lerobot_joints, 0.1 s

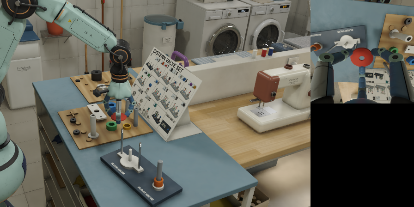R joints 19 13 106 3 55 -87, 424 -143 192, 0 1 -100, 39 92 1, 51, tips 0 -34 146, 29 16 146, -28 16 146. Torso joints 300. Base. Camera -13 -1249 902, 41 77 -48, 90 -44 6
{"j1.pos": 19.0, "j2.pos": 13.4, "j3.pos": 105.6, "j4.pos": 2.8, "j5.pos": 55.5, "j6.pos": -87.3, "grip.pos": 36, "thumb_x.pos": 0.0, "thumb_y.pos": -34.4, "thumb_z.pos": 146.3, "index_x.pos": 29.3, "index_y.pos": 16.2, "index_z.pos": 146.1, "middle_x.pos": -28.4, "middle_y.pos": 16.1, "middle_z.pos": 146.3, "t1.pos": 300.4, "forward.pos": 0.0, "left.pos": 0.0, "turn_left.pos": 0.0}

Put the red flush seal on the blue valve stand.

{"j1.pos": 23.1, "j2.pos": 17.2, "j3.pos": 100.0, "j4.pos": 2.6, "j5.pos": 57.4, "j6.pos": -95.2, "grip.pos": 26, "thumb_x.pos": 0.0, "thumb_y.pos": -23.6, "thumb_z.pos": 143.3, "index_x.pos": 17.1, "index_y.pos": 7.6, "index_z.pos": 142.1, "middle_x.pos": -17.3, "middle_y.pos": 9.1, "middle_z.pos": 142.9, "t1.pos": 300.4, "forward.pos": 0.0, "left.pos": 0.0, "turn_left.pos": 0.0}
